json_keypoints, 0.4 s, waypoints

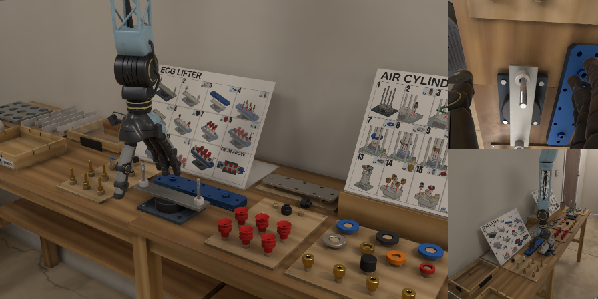R 611 84 845, 0 0 -100, 100 -5 0, 142, tips 0 -87 178, 30 92 178, 0 78 182, -30 91 178. Base. Camera -279 -722 1381, 79 50 -36, 53 -85 -1
{"arm": {"points": [611.3, 84.4, 965.2, 530.4, 88.6, 845.2, 692.3, 79.9, 845.3], "thumb": [0.0, -87.1, 178.5], "index": [30.3, 91.6, 178.0], "middle": [0.0, 78.3, 182.1], "ring": [-30.3, 91.5, 178.0]}, "base": [0.0, 0.0, 0.000]}

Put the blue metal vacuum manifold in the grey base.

{"arm": {"points": [612.7, 81.2, 968.6, 526.7, 85.7, 848.5, 698.8, 76.4, 848.6], "thumb": [0.0, -89.4, 177.4], "index": [30.3, 88.6, 179.1], "middle": [0.0, 87.8, 179.2], "ring": [-30.3, 88.7, 179.3]}, "base": [-0.1, 0.0, 0.000]}
